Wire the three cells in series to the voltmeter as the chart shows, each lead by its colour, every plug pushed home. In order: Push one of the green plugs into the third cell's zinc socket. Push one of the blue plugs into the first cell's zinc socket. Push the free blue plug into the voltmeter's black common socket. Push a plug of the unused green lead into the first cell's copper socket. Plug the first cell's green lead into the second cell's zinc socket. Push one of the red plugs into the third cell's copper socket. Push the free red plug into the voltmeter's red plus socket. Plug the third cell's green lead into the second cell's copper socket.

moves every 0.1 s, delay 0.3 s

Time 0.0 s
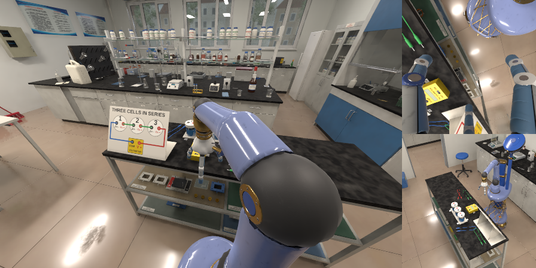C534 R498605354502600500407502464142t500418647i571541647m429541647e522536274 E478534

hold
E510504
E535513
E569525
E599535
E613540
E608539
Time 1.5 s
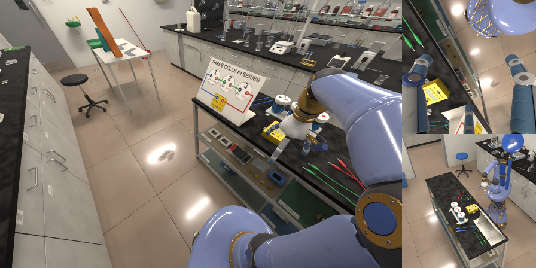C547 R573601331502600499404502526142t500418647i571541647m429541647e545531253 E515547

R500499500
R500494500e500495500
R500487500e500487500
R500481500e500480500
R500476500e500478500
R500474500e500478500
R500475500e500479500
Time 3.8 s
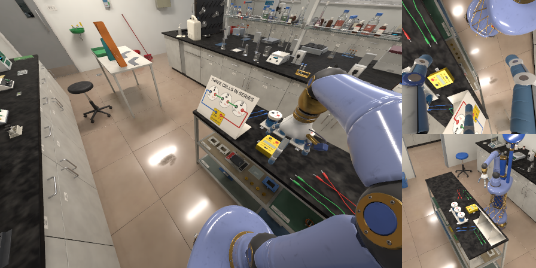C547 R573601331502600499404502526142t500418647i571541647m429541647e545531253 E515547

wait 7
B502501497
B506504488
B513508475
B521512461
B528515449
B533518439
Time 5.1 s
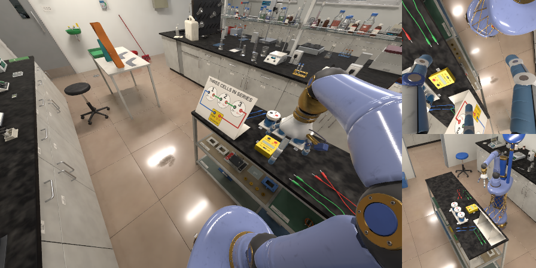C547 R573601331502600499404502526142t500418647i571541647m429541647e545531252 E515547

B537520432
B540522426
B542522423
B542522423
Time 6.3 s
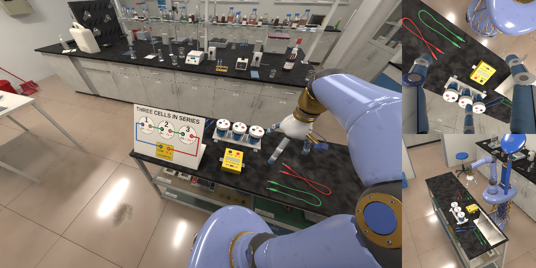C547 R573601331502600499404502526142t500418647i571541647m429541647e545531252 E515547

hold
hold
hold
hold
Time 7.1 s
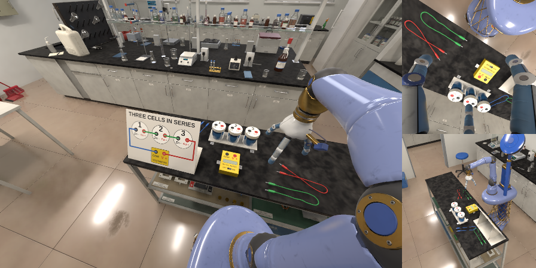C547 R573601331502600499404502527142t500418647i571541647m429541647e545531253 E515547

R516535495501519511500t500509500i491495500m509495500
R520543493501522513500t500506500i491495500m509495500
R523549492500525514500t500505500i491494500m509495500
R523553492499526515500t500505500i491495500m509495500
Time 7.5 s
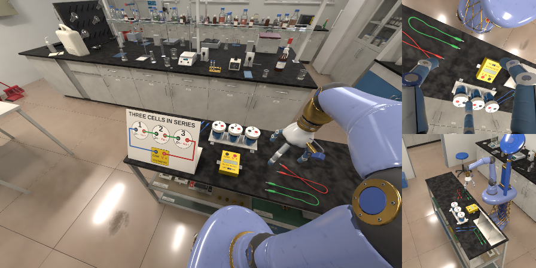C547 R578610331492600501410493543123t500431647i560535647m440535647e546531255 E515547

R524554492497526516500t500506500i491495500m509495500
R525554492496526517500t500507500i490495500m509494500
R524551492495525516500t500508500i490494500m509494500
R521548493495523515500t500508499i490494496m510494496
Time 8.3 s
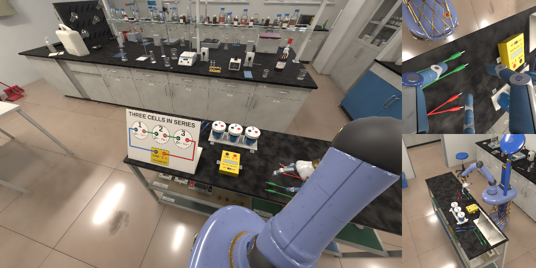C547 R598654324452587512471471591077t500448647i537522645m462522645e569543285 E515547

R503506499499503502500t500512489i491495497m509495496
Rt500512489i495497499
Rt500510493i495497500m505497500
Rt500508497m504498500
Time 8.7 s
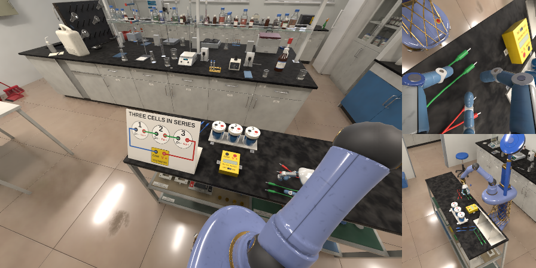C547 R602662323445582515486473595048t500461642i525514633m475514633e580552291 E515547

R500500500t500506499
Rt500505500
Rt500504500
R499501501t500504499i498499498m502499499
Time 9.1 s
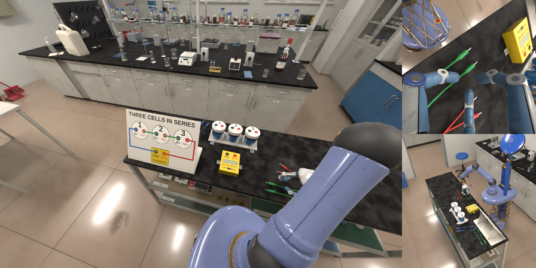C547 R602662323445582515487473595031t500473633i519511633m481511633e580552291 E515547

R496505502t500502500i500500499m500499500
R491510502m499500500
R486516503i501500501
R484520504m500501500
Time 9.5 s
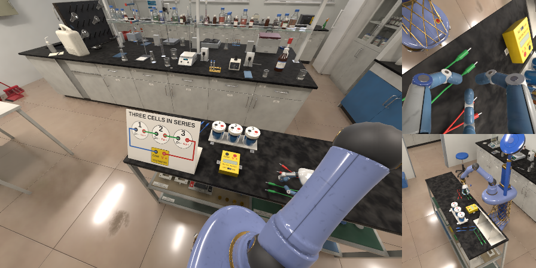C547 R602663323445582515487473595027t500478633i518511633m482511632e580552292 E515547

R489519503499501500500
R494515502
R498509501
R499505501
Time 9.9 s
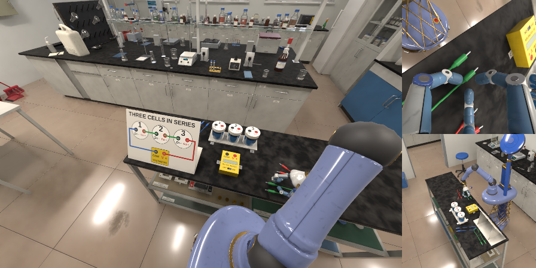C547 R596670324445582515487473595026t500479633i519510633m482511632e581554294 E515547

hold
R500502500501500500500
hold
R500501501
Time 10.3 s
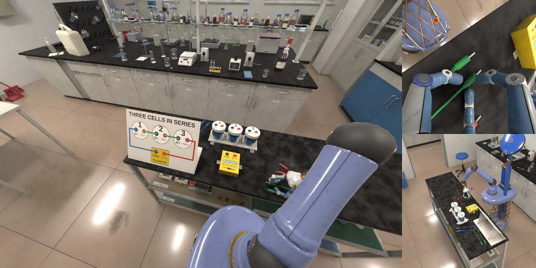C547 R595674325445582515487474596026t500479632i519510633m482511632e582556296 E515547

Rt500502501i497499500m502498500
R499502502t500505500i495498500m504497500
R498502503t500505500i495498500e498502504
R498502503t500504500i495497500m504498500
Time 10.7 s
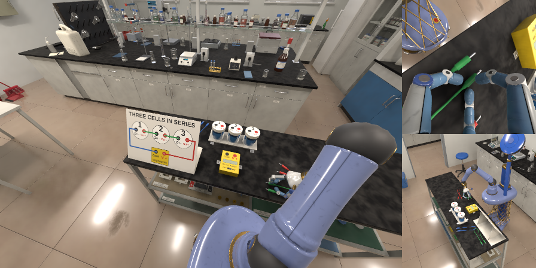C547 R595674325445582515487474596026t500480632i519510633m482511632e582556296 E515547

R499503502t500503501i495497500m504498500
Rt500503501i495497500m504498500
R499502502t500504500i495497499m504497500
Rt500499500i495497500m500499500
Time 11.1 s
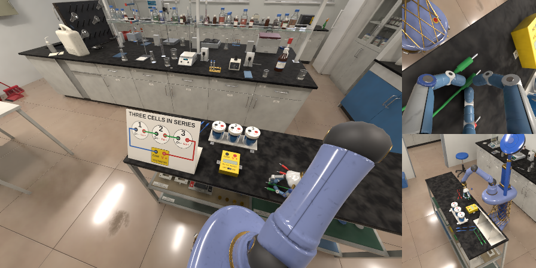C547 R595674325446583515487474596016t500484632i514508633m486508632e581556297 E515547

Rt500503498i496498497m504497497
Rt500504497i495497496m506497495
Rm506497496
Rt500505498i495498498m506496496
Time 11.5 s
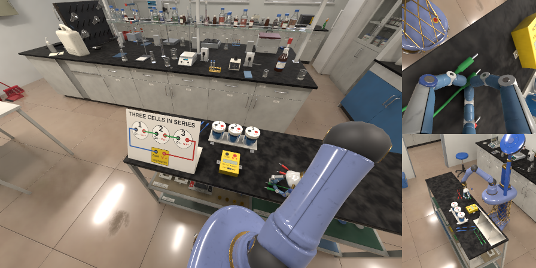C547 R595674325445582515487474596010t500486633i509505633m488507633e581556297 E515547

Rt500505497i496498498m507495495
R500499501t500506497i496498498
R500496501
R500491500t500507496i495497498m508494494
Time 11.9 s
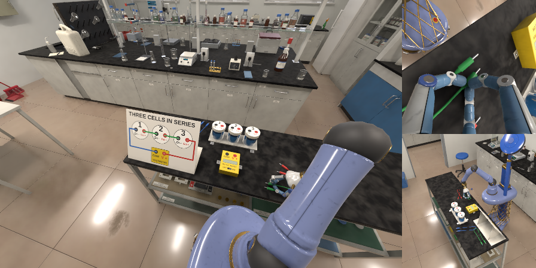C547 R595674325445582515487474596007t500486633i506504630m489507633e581556297 E515547

R500487500t500507496i495497498m509493494
R500486500t500506496i497498499m507494494
R500487500
R500491499
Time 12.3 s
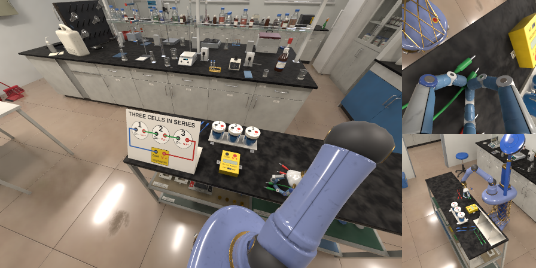C547 R595671325445582516487474596005t500486633i504503629m489508633e580555296 E515547

hold
hold
hold
R501495501500499499500
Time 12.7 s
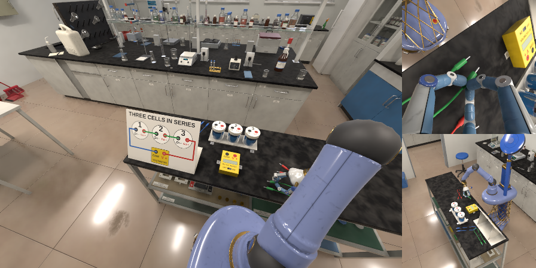C547 R595667325445582516487473596004t500486633i504502628m490508634e578552294 E515547

R503488502501499498500
R504479503503499496500
R505470504504498495500
R506459505504497494500
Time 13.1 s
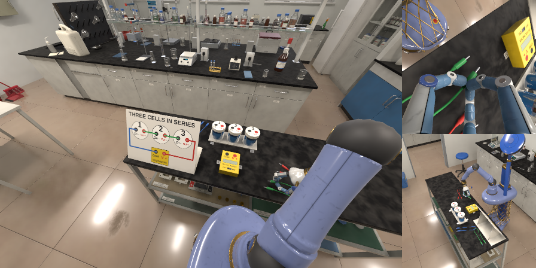C547 R595665325446583515486473595004t500486633i503502628m490508634e578552293 E515547

R507452507505496492500m507493494
R508447507506496491500
R510445507506496491500t500507495m508492493
R512445507505496491500t500508495i497499499m509492492
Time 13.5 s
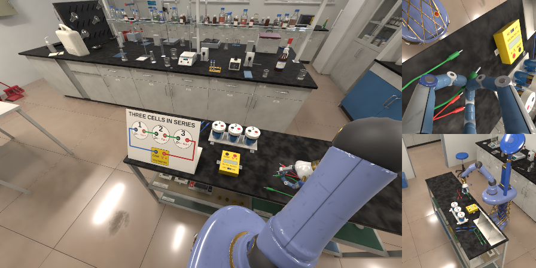C547 R597654327451585518482470594004t500487633i503501628m490508633e571545286 E515547

R513445508505496490500
R514444510505495490500t500508494
R515444511505495490500m508491492
R517446513505495490500
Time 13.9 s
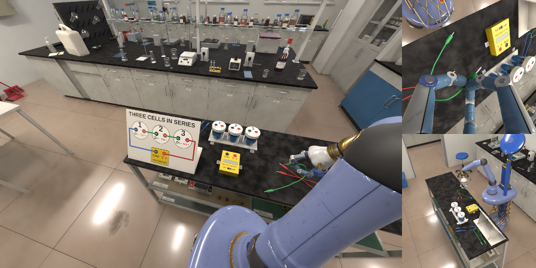C547 R602630330463590523472465590003t500487633i503501627m490508633e562537274 E515547

R519447514506495490500
R520448515505496490500
R520449517505496490500
R520452519505495490500
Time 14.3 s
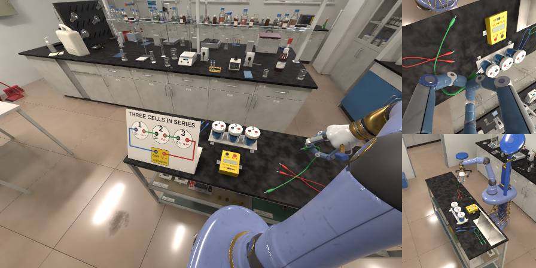C547 R609603336477593528459464584002t500487633i502501627m491508633e557534268 E515547

R521456522505495489500t500508494i499500500m508490491
R523464526504496489500
R524472531504496489500
R527484538505495488500
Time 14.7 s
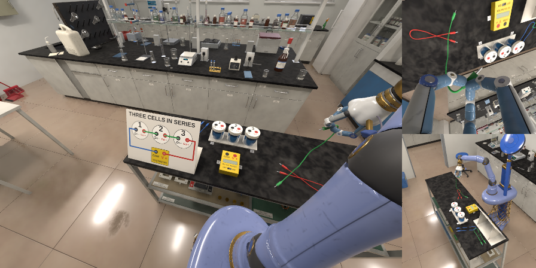C547 R618581343489594534449466579002t500487633i502501627m491508633e558535270 E515547

R530493543507495487500
R529502545508496486500e512515526
R525508544507496486500i499500501m508489491
R518516540506496486500
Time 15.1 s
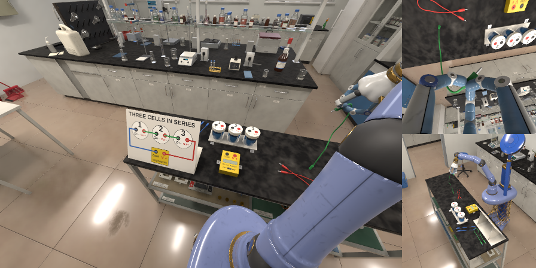C547 R628570357502592539438471573002t500487633i502501627m491508633e565539279 E515547

R512524534505496487500
R502532525503497488500
R492539519501497489500
R481543514500496490500
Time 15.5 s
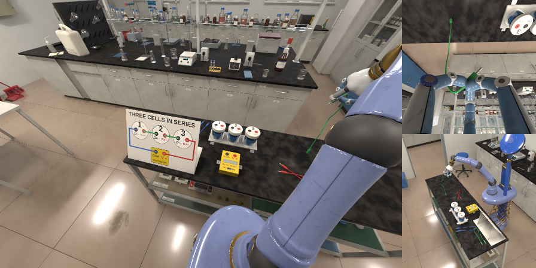C547 R637574374516587547429478566002t500487633i502501627m491508633e569545289 E515547

R472544512499496490500t500508494i500500502m508489491
R464542511499497490500i498499499
R458539511500497489500
R454535511501496488500
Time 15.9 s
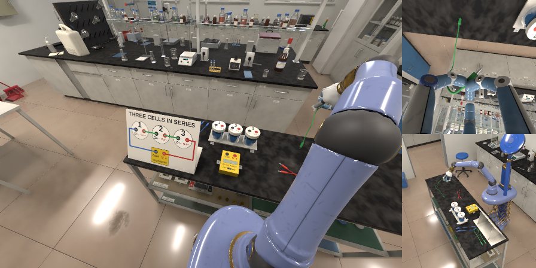C547 R633589382527583549423488562002t500487633i502501627m491508633e562543288 E515547

R451531511501496488500t500509494i497498499
R450530511500497489500
R449530511500497489500t500507496i500500502m506491494e458504510
R449530512501497488500
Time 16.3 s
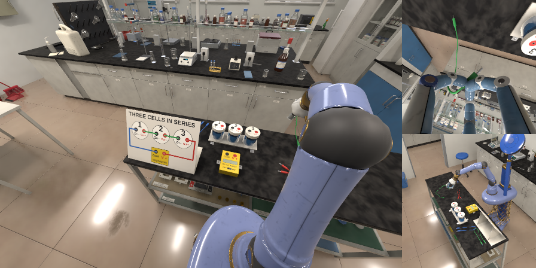C547 R615605387537577551418501558001t500487632i501501627m491507633e551539285 E515547

R448529512501497488500i500500501
R452528512500498489500i499499500m508490492
R457526512500498489500t500506496i500500501m506492493
R465524510501498491500t500507496m506491493
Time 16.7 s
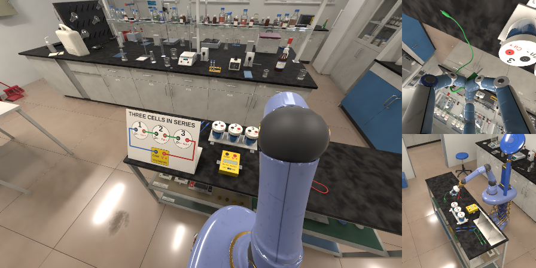C547 R593618392547569554417514554001t500487633i501501627m490507633e534540288 E515547

R473522508501499493500
R482519505500499495500
R488515504500499497500
R495510502500500499500
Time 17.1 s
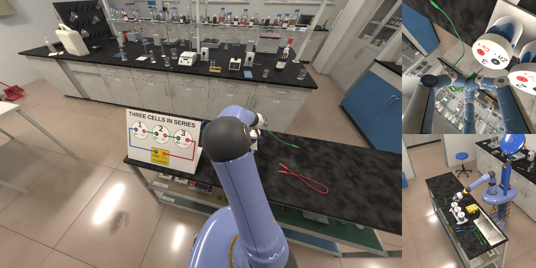C547 R578627396554563556418525552001t500487633i501501627m490507633e511551295 E515547

R498506501
hold
hold
hold
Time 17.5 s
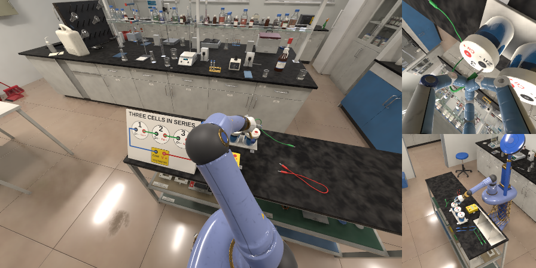C547 R572634398557560557419529551001t500488633i501501627m490507633e502558298 E515547

hold
R502500501
R503500502
R504501504
R505502505
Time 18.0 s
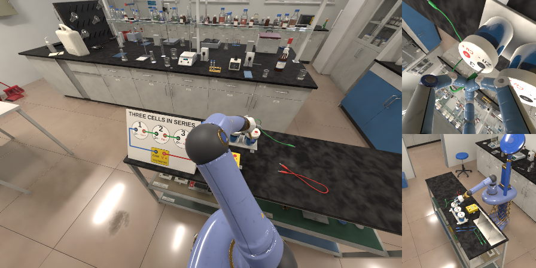C547 R572635398557560556419528551001t500488633i501501627m490507633e501559298 E515547

R505502504
R503501502
R502500501
hold
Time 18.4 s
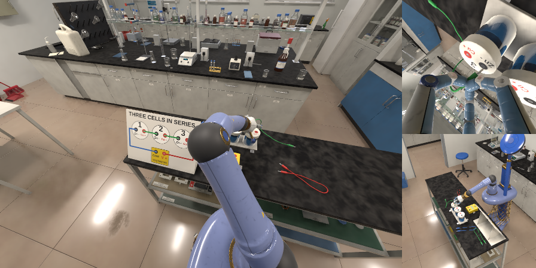C547 R573635399557560556419529551001t500488633i501501627m490507633e503559300 E515547

hold
hold
R500500500
R500501500
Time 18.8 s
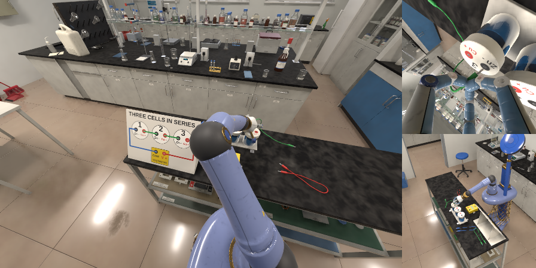C547 R574636400557560556419528551001t500488633i501501627m490507633e504559301 E515547

R500503500
R500504499
R500504499
R499503499499500500500
R498502499498500501500
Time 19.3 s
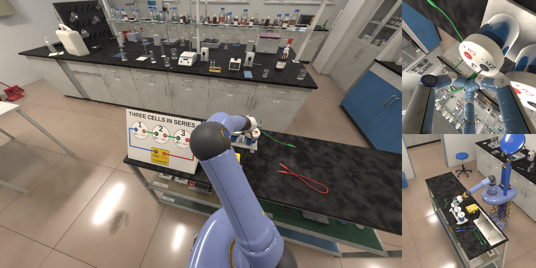C547 R574636400557560557419528551001t500488633i501501627m490507633e503560301 E515547

R497501497498500502500t500508495i499500501m507491494
R496500497498500503500i498499500m508491493
R496500497497500503500t500509494i497498499m509490492
R497500498496500503500i498499499m509491492
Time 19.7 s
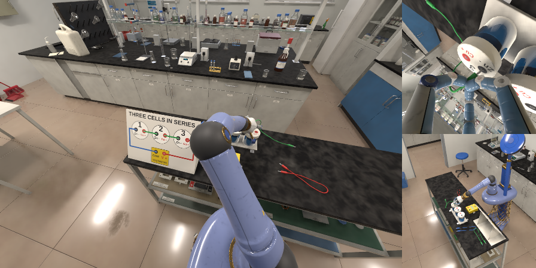C547 R574637400556561556419529551001t500487633i501501627m490507633e504560301 E515547

R497499498496500504500t500507495i499500500m507492494
R497500498495500505500t500508495m508492493
R498500498494500506500t500508494i499499499
R499500499494500506500t500509494i498499499m509491492
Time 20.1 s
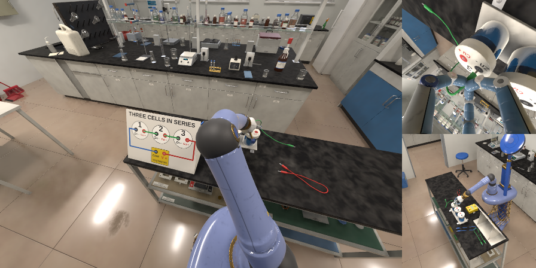C547 R572638398554566553418527550001t500487633i501500628m489506634e507557300 E515547

R499499500494500505500
R500499500496499504500
hold
hold
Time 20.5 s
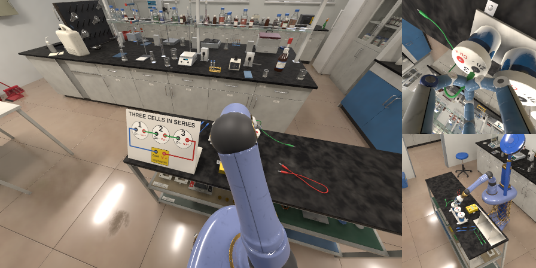C547 R571638398548574547416525548001t500487633i501501628m490507634e515552300 E515547

hold
R500501500496500504500t500510493i497498498m510490491
R500503500491501508500t500513491i493496495m514488488
R501504501489500510500t500514490i492495493m515487486
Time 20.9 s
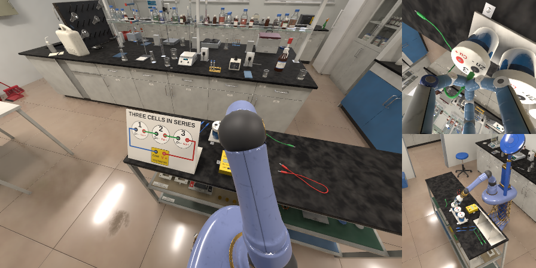C547 R571638398546576545415524546001t500488633i501501628m490507634e519551300 E515547

R500504501489500510500t500514489m516487485
R500505500492500508500t500515488i491494491m517485483
R501508501i491495492m516485484
R500509501t500515490m517487485
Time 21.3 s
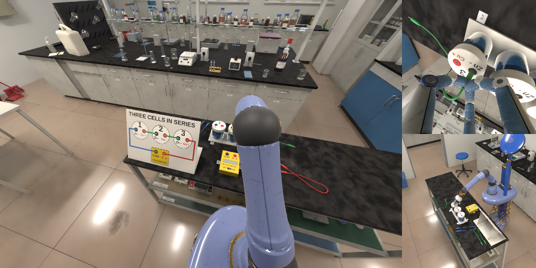C547 R571639398537586536413520544000t500488633i500500627m491508634e527550302 E515547

R501507501
R501505502t500499501i506504507m501496500
Rm503494500
R501502502
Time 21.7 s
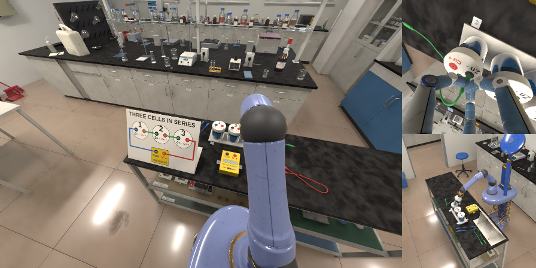C547 R571641398533589531412518543000t500489632i499500626m493507632e532551304 E515547

Rt500507496i498500500m507492493
Rt500513492i490495492m512489487
R501502501t500516489i484492486m516486482
R501503501t500515489
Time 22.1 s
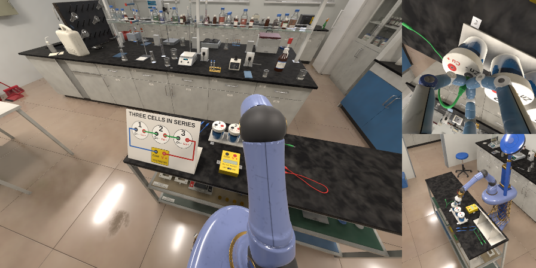C547 R571642398533589531412518543003t500486634i504501630m493508635e532551304 E515547

Rt500515489m514487485
hold
R500502502
Rt500501500i500502502m499496500
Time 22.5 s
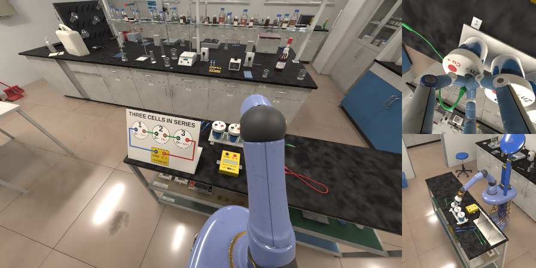C547 R571643398533589531412518543000t500488633i503500630m496507632e532551305 E515547

Rt500505497i494498497m505492495
Rt500510494i488495491m511489489
R501503502t500513491i485493487m515487484
hold
R501503502t500513491
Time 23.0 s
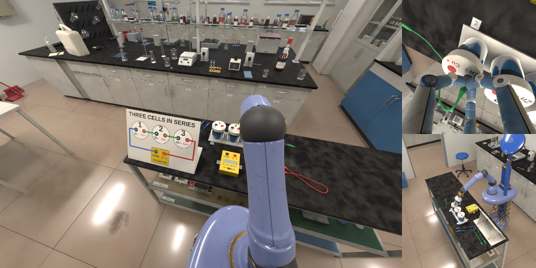C547 R571643397533589531412518543000t500488632i503500631m495507633e532551305 E515547

hold
hold
hold
R500503502
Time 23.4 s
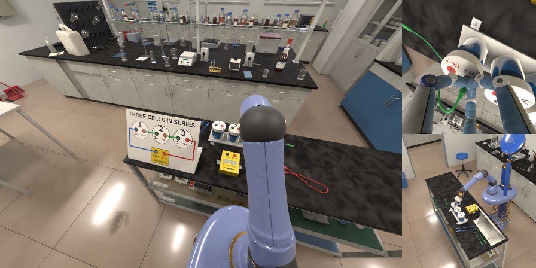C547 R571644397533589531412518543000t500489631i503499630m496507632e532551305 E515547

R500504502
hold
hold
hold
R500500502t500510493i488495489m512489487
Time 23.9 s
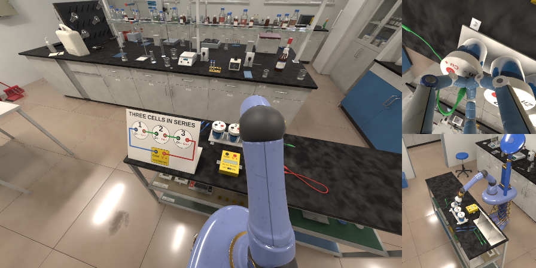C547 R571645397533589531412518543000t500489631i503499630m496507632e531552305 E515547

R499498501t500502497i498501496m503495494
R499497501t500493500i511509501m491502499
R499496501t500490502i515511503m486505501
R500496500i514510504m488504502
R500496499m492502502
R501497500498500502500
